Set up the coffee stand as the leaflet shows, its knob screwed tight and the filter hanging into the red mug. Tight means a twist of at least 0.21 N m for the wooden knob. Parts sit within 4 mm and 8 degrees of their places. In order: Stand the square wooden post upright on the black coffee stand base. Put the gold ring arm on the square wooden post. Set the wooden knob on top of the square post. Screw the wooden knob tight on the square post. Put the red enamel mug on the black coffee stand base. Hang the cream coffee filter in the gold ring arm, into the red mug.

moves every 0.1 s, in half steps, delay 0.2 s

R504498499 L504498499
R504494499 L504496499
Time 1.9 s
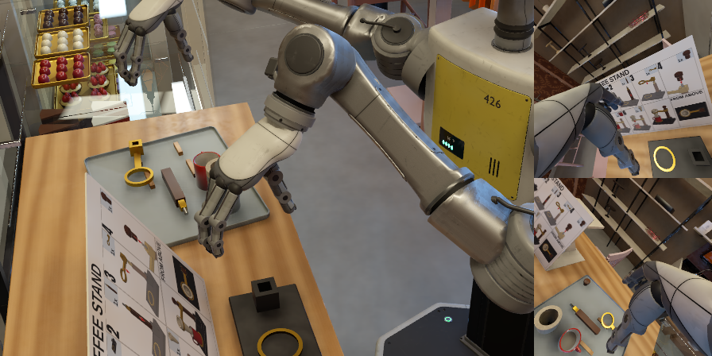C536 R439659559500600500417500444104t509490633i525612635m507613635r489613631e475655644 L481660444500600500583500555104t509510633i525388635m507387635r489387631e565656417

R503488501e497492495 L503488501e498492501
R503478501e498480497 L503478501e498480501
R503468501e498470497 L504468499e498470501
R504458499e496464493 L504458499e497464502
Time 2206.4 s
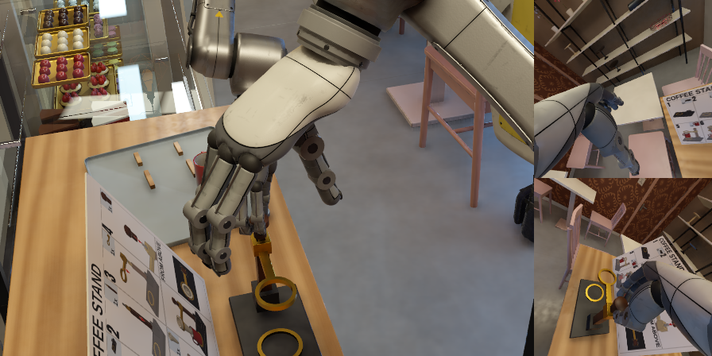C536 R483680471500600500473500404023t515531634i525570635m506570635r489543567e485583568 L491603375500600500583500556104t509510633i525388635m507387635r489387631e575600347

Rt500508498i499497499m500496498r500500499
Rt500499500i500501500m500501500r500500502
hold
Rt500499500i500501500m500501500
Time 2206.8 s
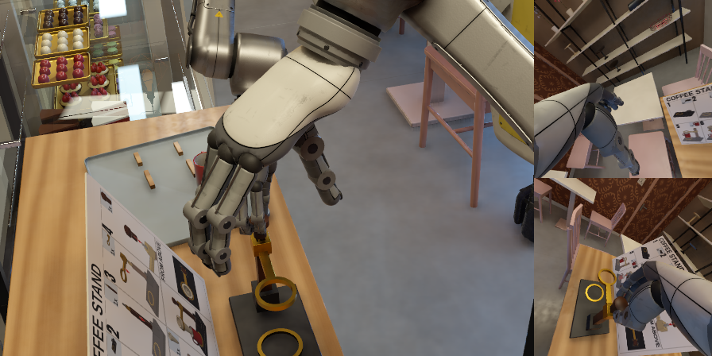C536 R483680471500600500473500404024t515530634i525570635m507570635r489544565e485583568 L491603375500600500583500556104t509510633i525388635m507387635r489387631e575600347

Ri500501500m500501500
Rt500499500i500502500m500502500
Rt500497500i500503500m500504500
Rt499497500m500503500
Rm500503500
Ri500502500m500502500r500500502
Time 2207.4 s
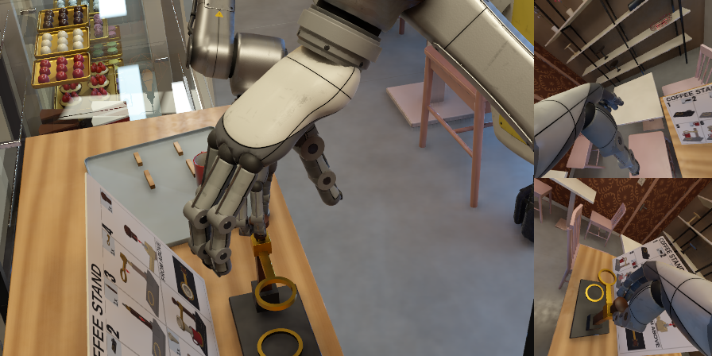C536 R483680471500600500473500404031t515527634i526574635m507574635r489544566e485583568 L491603374500600500583500556104t509510633i525388635m507387635r489387631e575600347

Ri500502501m500502500r500500504
Rt500499500
Rr500500503
hold
Rt500503500i500496500m500497500
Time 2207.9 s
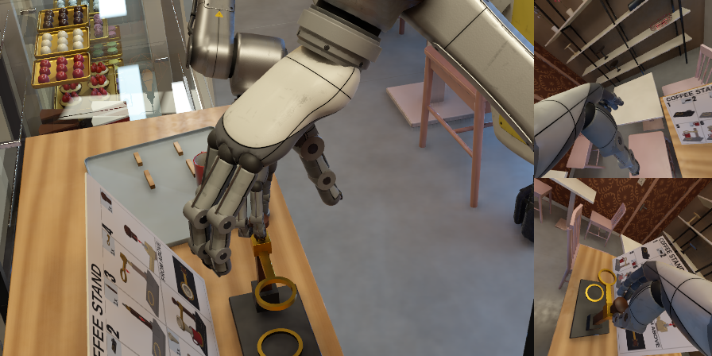C536 R483680471500600500473500404035t515526634i526576635m507576635r489543570e485583568 L491603374500600500583500556104t509510633i525388635m507387635r489387631e575600347

Rt501504501i500495500m500495500
Ri500494500
Rt501504500i500496500m500495500
Ri500498500m500499500
Rt501510497i499495498m500496498r500500499
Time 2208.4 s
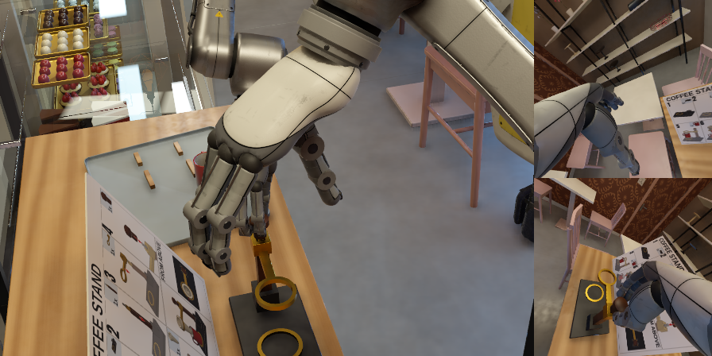C536 R483680471500600500473500404027t515529635i526571636m507572635r489543571e485583568 L491603375500600500583500556104t509510633i525388635m507387635r489387631e575600347

Rt502518495i499491497m500493497r500500497
Rt502522493i498489496m500490496
Rt502522493r500500497
Rt502522493i498488497m500490497r500500497
Rt502521493i499489497r500500497
Rt501521494m499491497r500500497
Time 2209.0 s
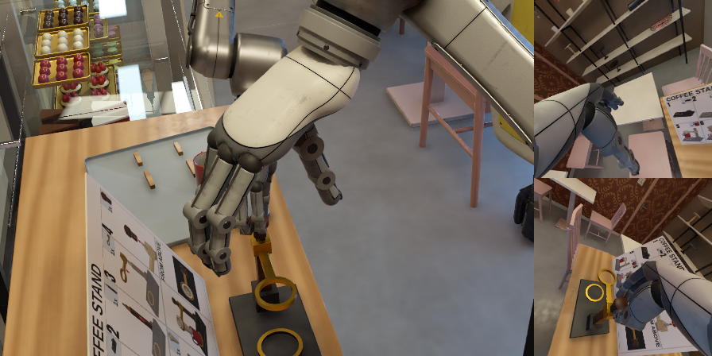C536 R483680471500600500473500404022t515532634i525569635m507569634r489544568e485583568 L491603375500600500583500556104t509510633i525388635m507387635r489387631e575600347

Rt501519494i499490497m499492497r500501497
Rt501510498i499495499m500496499r500500499
Rt500500499i499500500m501500500r500500502
Rt500499500i499501500m501501500
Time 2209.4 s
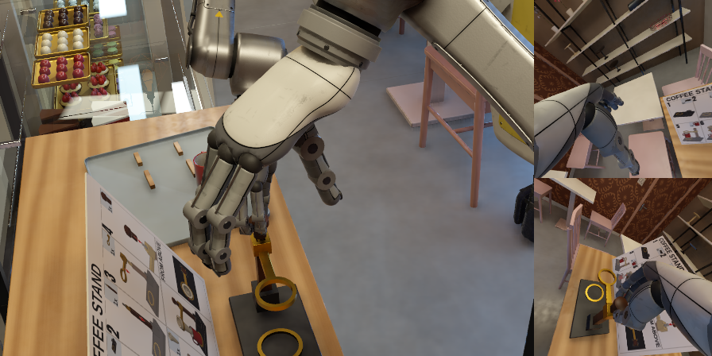C536 R483680471500600500473500404021t515531634i526568635m506569635r489544564e485583568 L491603375500600500583500556104t509510633i525388635m507387635r489387631e575600347

Ri500501500
Rt500501500i500501500m500501500
Rt500500499i500501500m500501500
Rt499496500i500505500m500505500
Rt499495500i500506500m500507500r500500502
Rm500505500r500500504
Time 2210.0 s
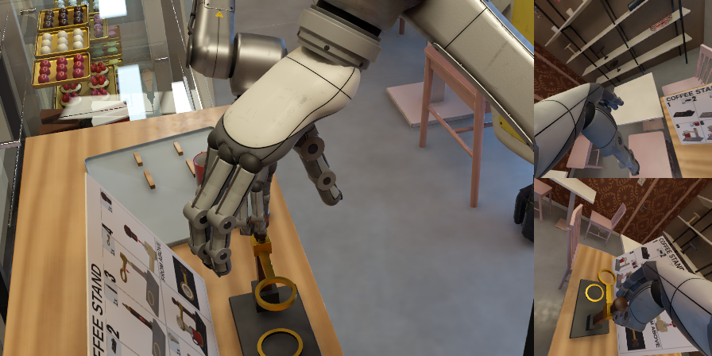C536 R483680471500600500473500404026t515529634i526571636m507571635r489544566e485583568 L491603374500600500583500556104t509510633i525388635m507387635r489387631e575600347

Rt500499500m500502500
Rr500500503
hold
hold
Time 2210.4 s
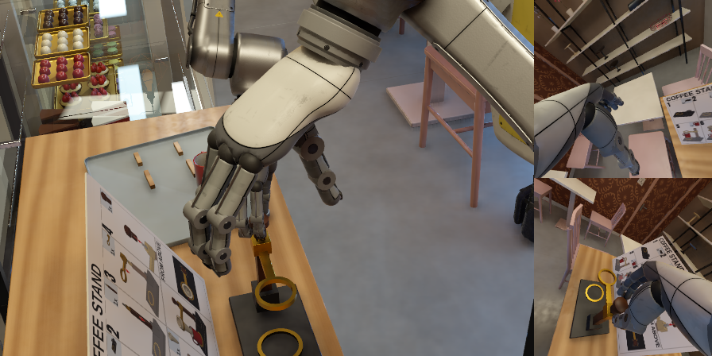C536 R483680471500600500473500404036t514525634i526577636m507577635r489544570e485583568 L491603374500600500583500556104t509510633i525388635m507387635r489387631e575600347

hold
Rt500503500i500496500m500497500
Rt501504500i500494500m500495500
hold
Rt500503500i500495500m500495500
Rt500503500m500496500
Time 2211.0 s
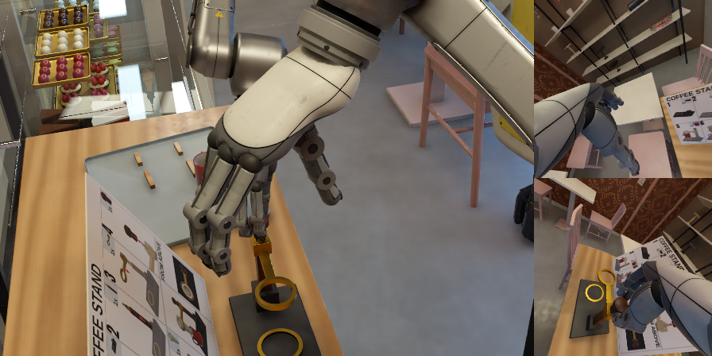C536 R483680471500600500473500404029t515528634i526572636m507574635r489544571e485583568 L491603374500600500583500556104t509510633i525388635m507387635r489387631e575600347

hold
Rt500504499i499497499
Rt501513497i499493498m499495498r500500498
Rt502521494i498489497m499491496r500500497
Rt502520494r500500497
Rt501520494i498488496m500490496r500500497
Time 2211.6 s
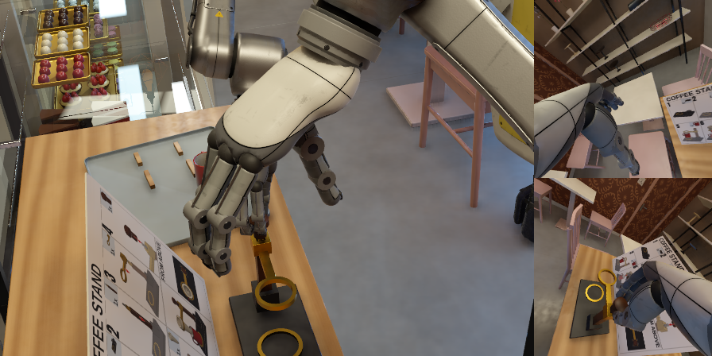C536 R483680471500600500473500404024t515530634i525569636m507570635r489544571e485583568 L491603374500600500583500556104t509510633i525388635m507387635r489387631e575600347

Rt501510498i499494499m500495499r500500499
Rt500499500i501500500m500500501r500500502
Ri500501500m500501500r500500502
Rt500499500m500501500
Ri499501500m500501500
Rt500499500i500502500m500502500
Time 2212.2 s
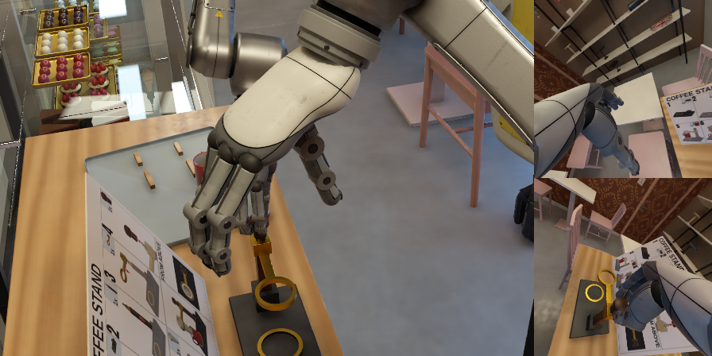C536 R483680471500600500473500404026t515529634i525570636m507571635r489544569e485583568 L491603374500600500583500556104t509510633i525388635m507387635r489387631e575600347

Rt499496500i500506500m500506500
Rt499494500i500507500r500500501
Rt499496500i500505500r500500502
Rt500499500
Rt500501500
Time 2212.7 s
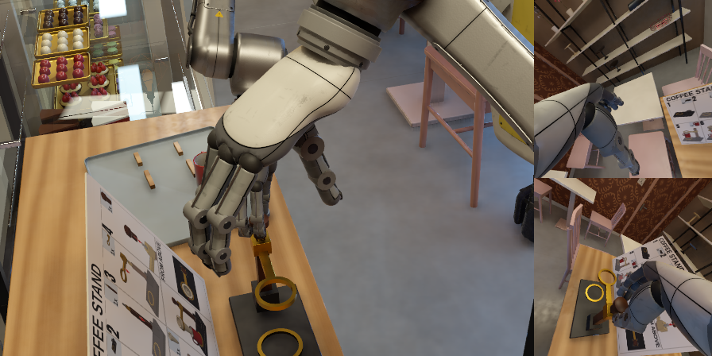C536 R483680471500600500473500404036t514524634i525576636m507576635r489544569e485583568 L491603374500600500583500556104t509510633i525388635m507387635r489387631e575600347

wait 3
Rt501503500i500495500m500496500
Rt501505500i500494500m500495500
Ri500494500m500495500
Rt501504500i500495500m500495500
Rt501504500
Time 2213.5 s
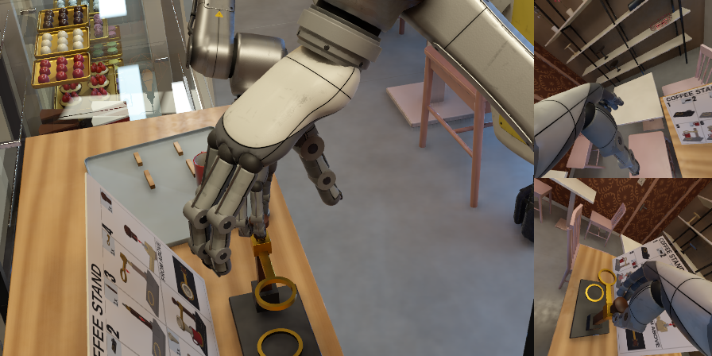C536 R483680471500600500473500404028t515528634i525572636m507573635r489544571e485583568 L491603374500600500583500556104t509510633i525388635m507387635r489387631e575600347

Rt500504499i500497499m500498499
Rt501513496i499493497m500495497r500500498
Rt502519494i499490497m500492496r500500497
Rt501517495i499491497r500500497
Rt501518494i498491497m500492497r500500497
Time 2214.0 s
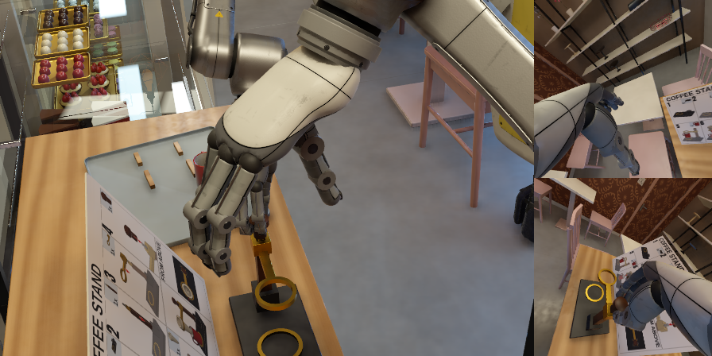C536 R483680471500600500473500404022t515531634i526569635m507570635r489544569e485583568 L491603374500600500583500556104t509510633i525388635m507387635r489387631e575600347

Rt501518495r500500497
Rt501518495r500500497
Rt501518495r500501497
Rt500509498i499495499m500496499r500500499
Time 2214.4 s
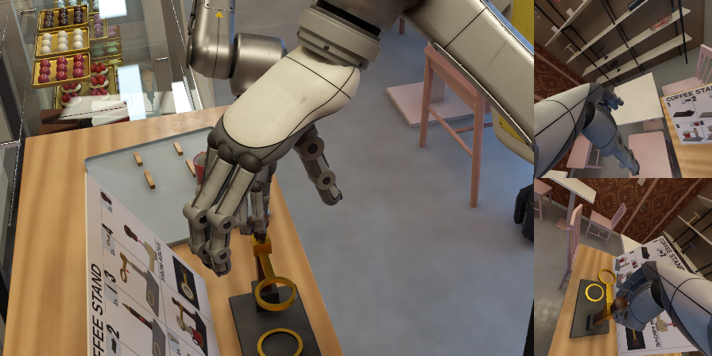C536 R483680471500600500473500404022t515531634i525569635m507569635r489544565e485583568 L491603375500600500583500556104t509510633i525388635m507387635r489387631e575600347

Rt500500499i501500500m500499500r500500502
Rt500499500i500501500m500501500
hold
Rt500500499i499501500m500501500
Rt500500499i500501500m500502500
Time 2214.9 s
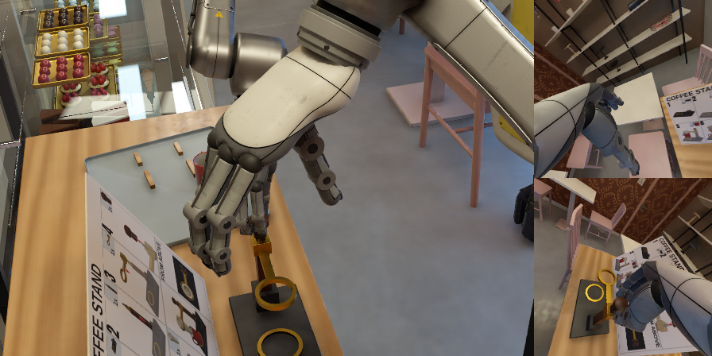C536 R483680471500600500473500404025t515529634i526570635m507570635r489544566e485583568 L491603374500600500583500556104t509510633i525388635m507387635r489387631e575600347

Rt499497500i500505500m500505500
Rt499496501i500504500
Rt499497501
Ri500502500r500499502
Rm500501500r500499504
hold
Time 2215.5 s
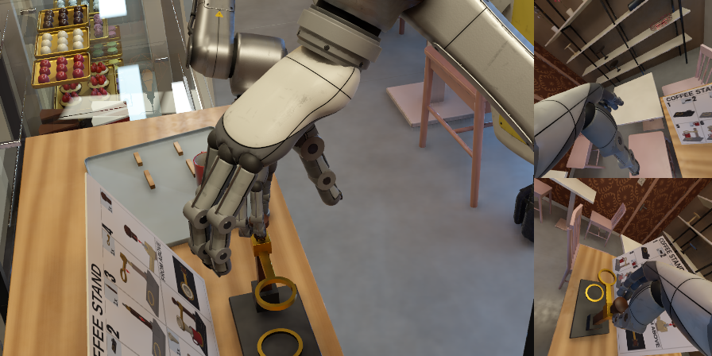C536 R483680471500600500473500404034t514525634i525575635m507576635r489544567e485583568 L491603374500600500583500556104t509510633i525388635m507387635r489387631e575600347

Ri500501500r500500503
hold
Rt501504500i500497500m500497500
Rt501505500i500495500m500496500
Rm500496500
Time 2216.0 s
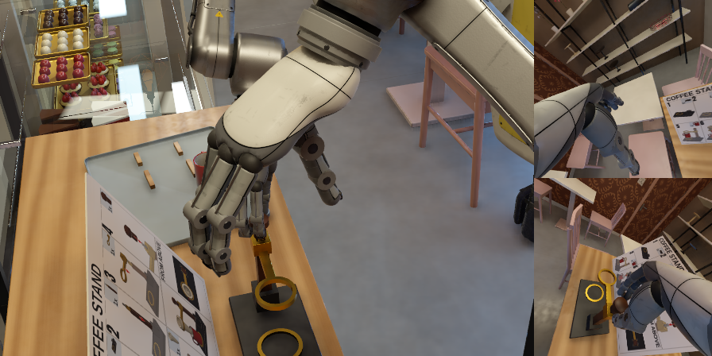C536 R483680471500600500473500404034t514526634i525576635m507576635r489543571e485583568 L491603374500600500583500556104t509510633i525388635m507387635r489387631e575600347

Rt501504500i500495500m500496500
Rt500501500i501500500m499500500
Rt500506498i500498499m500498499r500500499
Rt501515496i499494498m500495498r500500497
Rt502523492i498490497m500490496
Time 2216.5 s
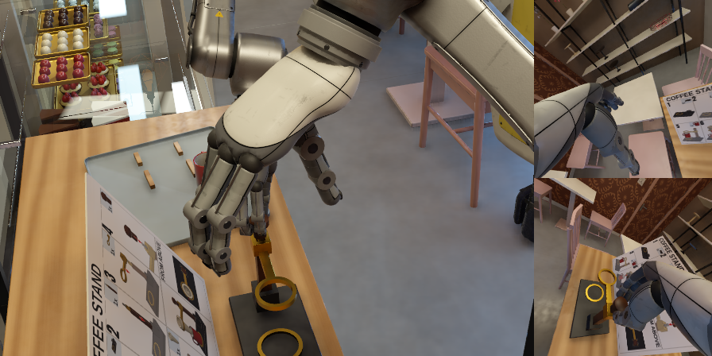C536 R483680471500600500473500404026t515529634i526571635m507572635r489543571e485583568 L491603375500600500583500556104t509510633i525388635m507387635r489387631e575600347

Rt502522493r500500497
Rt502522493i498489497m499490497r500500497
Rt502521493r500500497
Rt501521493r500500497
Rt501521493i499490497r500501497
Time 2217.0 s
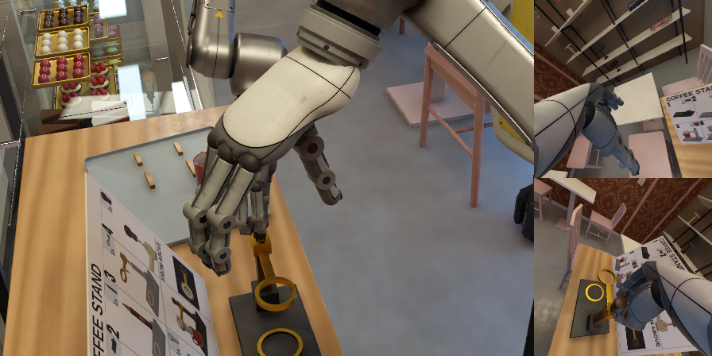C536 R483680471500600500473500404022t516532633i525569635m506570634r489543567e485583568 L491603375500600500583500556104t509510633i525388635m507387635r489387631e575600347

Rt501511497i500495498m500496498r500500499
Rt500501500i500501500m501500500r500500502
Rt500499500m500501500
hold
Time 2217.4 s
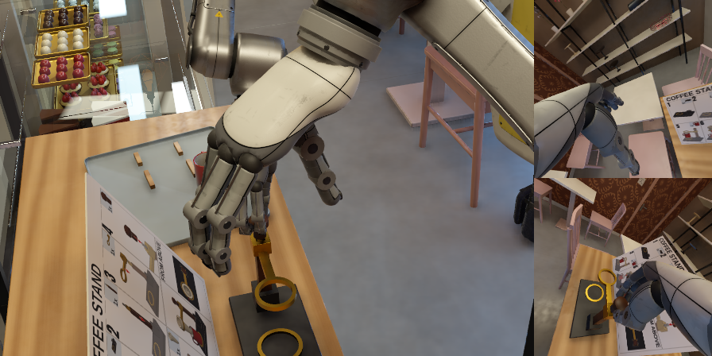C536 R483680471500600500473500404023t515531634i526570635m506570635r489543564e485583568 L491603375500600500583500556104t509510633i525388635m507387635r489387631e575600347

Rt500500499i500501500m500501500
Rt500500499m500501500
Rt500497500i500504500m500505500
Rt499497500m500504500
hold
Rt500498500i500502500r500500502
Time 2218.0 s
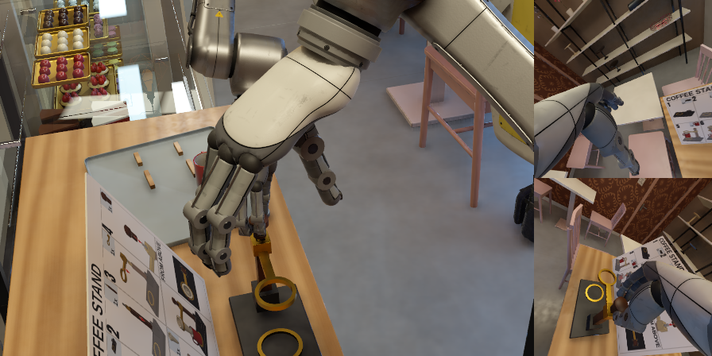C536 R483680471500600500473500404031t515527633i525574635m506575635r489544566e485583568 L491603374500600500583500556104t509510633i525388635m507387635r489387631e575600347

Rm500501500r500500504
Rr500500504
Rt500499501r500500503
hold
Rt500502501i500498501m500497501r500500501
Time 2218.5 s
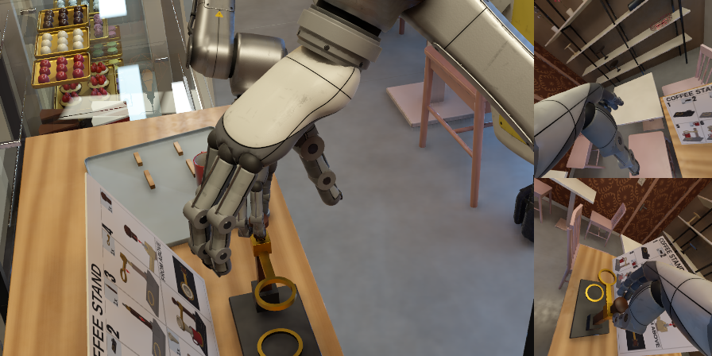C536 R483680471500600500473500404035t514525634i525576635m506576635r489543570e485583568 L491603374500600500583500556104t509510633i525388635m507387635r489387631e575600347

Rt501505500i500497500m500496500
Rt501506500i500496500m500495500
Rt501505500i500495500m500495500
Rt500501500i500496500
Rt500505498i500499499m500499499
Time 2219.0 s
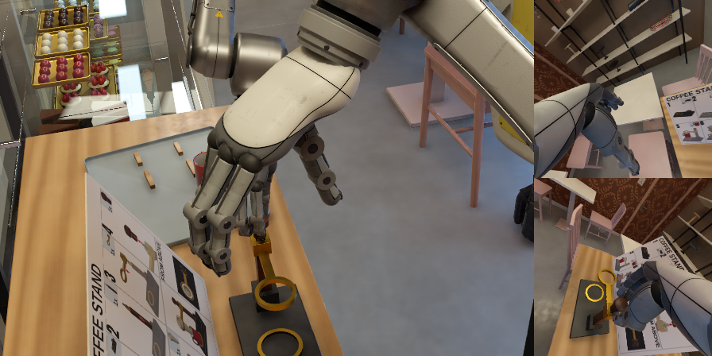C536 R483680471500600500473500404028t515529634i525573635m506573635r489543571e485583568 L491603374500600500583500556104t509510633i525388635m507387635r489387631e575600347

Rt501514496i499496498m500495497r500500497
Rt502522493i499493498m500492496
Rt502522493i499491498m500491496r500500497
Rt502522493i499490497m500490496r500500497
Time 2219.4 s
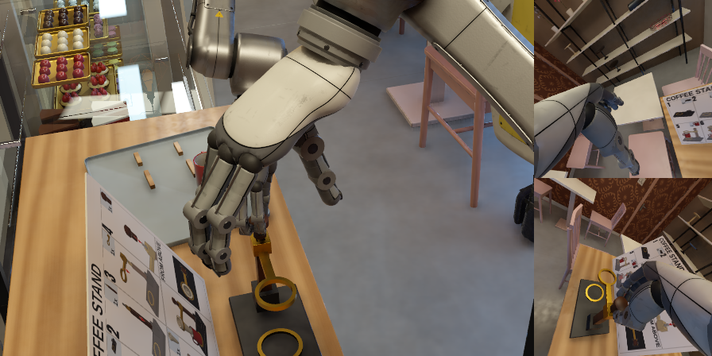C536 R483680471500600500473500404022t516532634i525570635m506570635r489543569e485583568 L491603375500600500583500556104t509510633i525388635m507387635r489387631e575600347

Rt501518495i499492498m500491497r500500497
Rt501515496i499494498m500493498r500500497
Rt501515496r500501497
Rt500508498i499497499m500496499r500500499
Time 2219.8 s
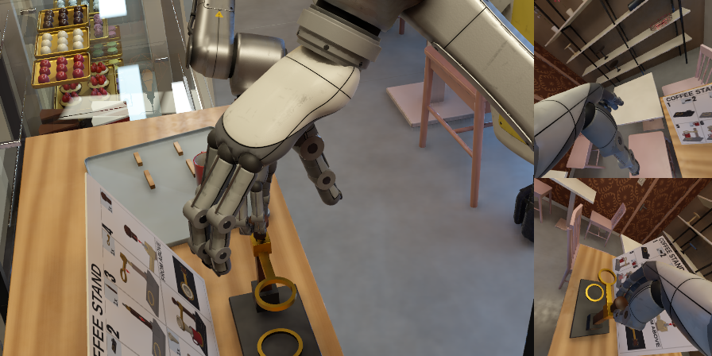C536 R483680471500600500473500404022t516532634i526570635m507570635r489544566e485583568 L491603375500600500583500556104t509510633i525388635m507387635r489387631e575600347

Rt500501500i500499500m500500499r500500502
Rt500500499i500501500
Rt500500499m500501500
Rt500500499i500501500m500501500
Ri500502500m500502500
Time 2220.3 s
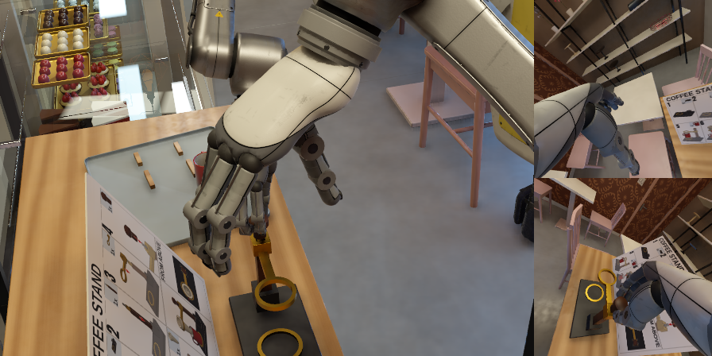C536 R483680471500600500473500404025t515530634i526571635m507571634r489544566e485583568 L491603374500600500583500556104t509510633i525388635m507387635r489387631e575600347

Rt500497500i500504500m500504500
Ri500503500
Rm500502500
Rt500498500i500501500m500501500r500500502
Rt500498501i500502501r500500503
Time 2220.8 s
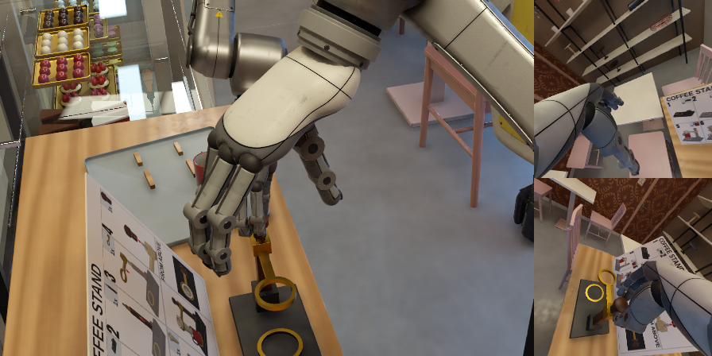C536 R483680471500600500473500404032t515527633i526574635m507575635r489544567e485583568 L491603374500600500583500556104t509510633i525388635m507387635r489387631e575600347

Rm500501501r500500504
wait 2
Rt501504500i500496500m500497500r500500501
Rt501506500i500494500m500495500
Ri500494500m500495500
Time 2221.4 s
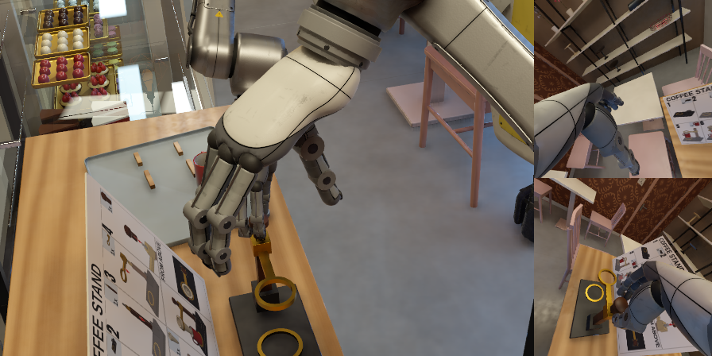C536 R483680471500600500473500404035t514525634i526576636m507576636r489544571e485583568 L491603375500600500583500556104t509510633i525388635m507387635r489387631e575600347

Rt501505500i500496500m500495500
Rt500505499i500497499m500498499r500500499
Rt501514496i499494498m500495497r500500497
Rt502520493i498491497m500492496
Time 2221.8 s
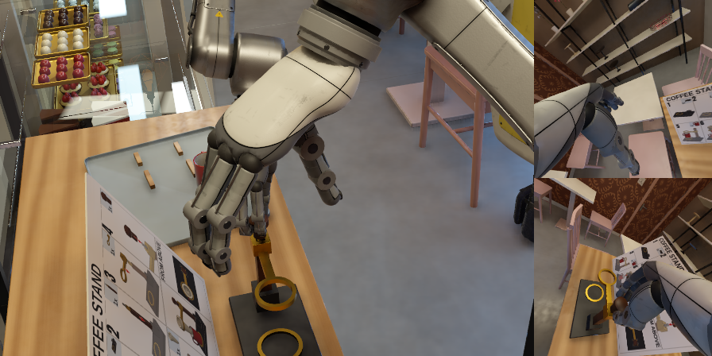C536 R483680471500600500473500404025t515530635i526570636m507571636r489544571e485583568 L491603375500600500583500556104t509510633i525388635m507387635r489387631e575600347

Rt501517494i499492497m500493497r500500497
Rt501518494i499490497m500491497r500500497
Rt501519494r500500497
Rt502521494i498489497m499490497r500500497
Rt502521494r500501497
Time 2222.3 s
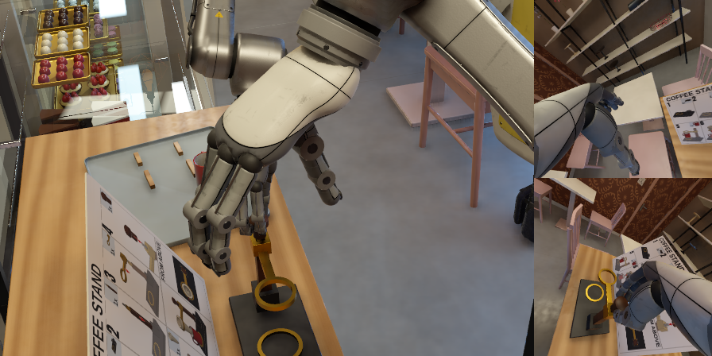C536 R483680471500600500473500404022t516532633i526569635m507570635r489544567e485583568 L491603375500600500583500556104t509510633i525388635m507387635r489387631e575600347

Rt501520494i498490497r500501497
Rt501510497i499495498m500496498r500500499
Rt500500499i501500500m501500500r500499502
Ri500501500m501501500
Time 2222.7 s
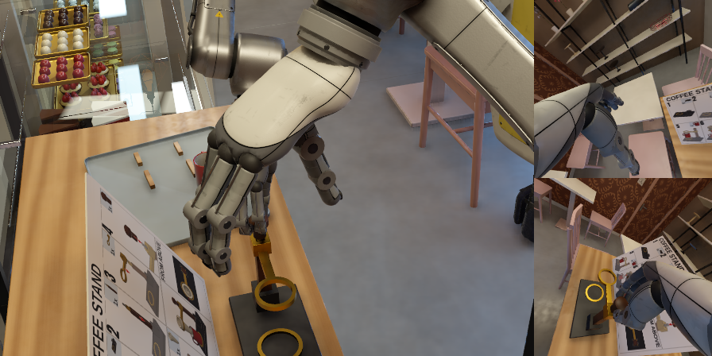C536 R483680471500600500473500404022t515532634i526569635m506570635r489545563e485583568 L491603375500600500583500556104t509510633i525388635m507387635r489387631e575600347

Rt500499500i500501500
Ri500501500m500501500
Ri500501500m500502500
Rt499497500i500505500m500505500
Rt499495500i500505500m500505500r500500503
Ri500505500r500500504
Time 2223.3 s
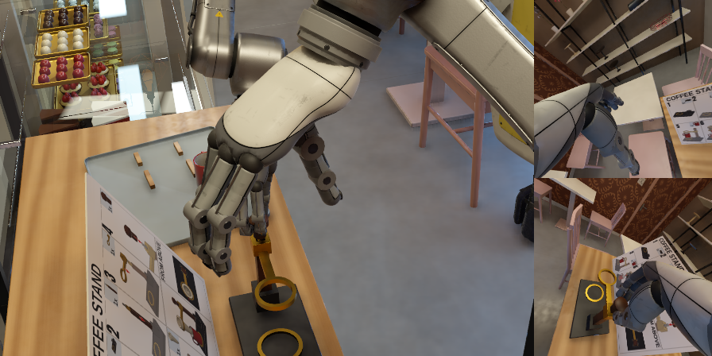C536 R483680471500600500473500404028t515528634i526572635m507573635r489544565e485583568 L491603375500600500583500556104t509510633i525388635m507387635r489387631e575600347

Rt500498500r500500505
hold
hold
Rr500500501
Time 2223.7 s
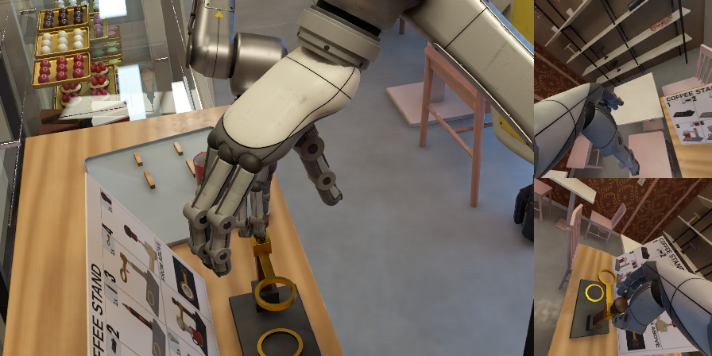C536 R483680471500600500473500404036t514524634i526577635m507577635r489544571e485583568 L491603374500600500583500556104t509510633i525388635m507387635r489387631e575600347

hold
Rt500503500i499497500m500497500
Rt501504500i499496500m500495500
Ri500496500
Rt500503500i500496500m500495500
Rt500503500i500496500m500496500
hold
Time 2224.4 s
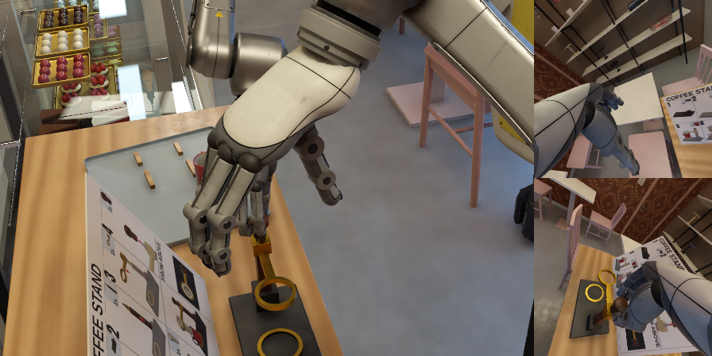C536 R483680471500600500473500404028t515528634i526573635m507572635r489543571e485583568 L491603374500600500583500556104t509510633i525388635m507387635r489387631e575600347

Ri500499500
Rt500509498i500497499m500496498r500500498
Rt501515496i499494498m499493497r500500497
Rt501516495i499493498m499492497r500500497
Rt501517495i499492498m499491497r500500497
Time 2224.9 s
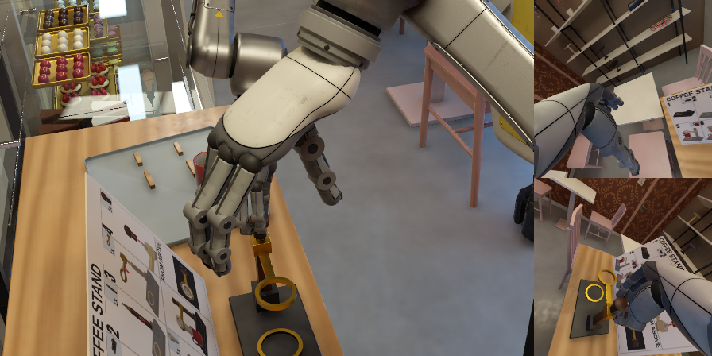C536 R483680471500600500473500404023t515530634i526569635m507570635r489544570e485583568 L491603374500600500583500556104t509510633i525388635m507387635r489387631e575600347

Rt500508498i500496499m500496498r500500499
Rt500499500i500501500m501500500r500500502
Rt500499500m501501500r500500502
Rt500499500m500501500
Rt500499500i500501500m500501500
Rt500499500i500502500m500502500
Rt499496500i500504500m500505500
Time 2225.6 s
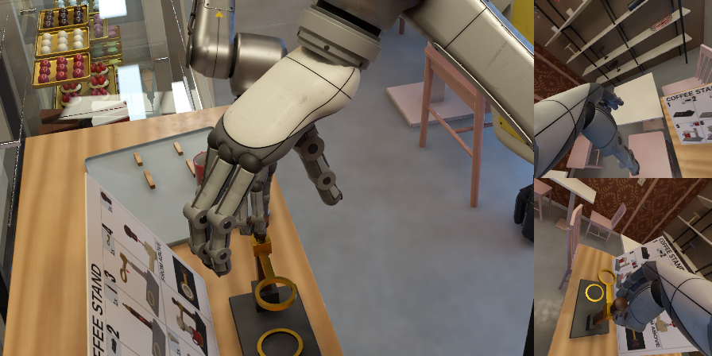C536 R483680471500600500473500404027t515528634i526571635m507571635r489544569e485583568 L491603374500600500583500556104t509510633i525388635m507387635r489387631e575600347

Rm500504500
Rt500498500i500503500m500503500r500500501
Ri500502500m500502500
Ri500502500m500501500r500500502
Rt500499500
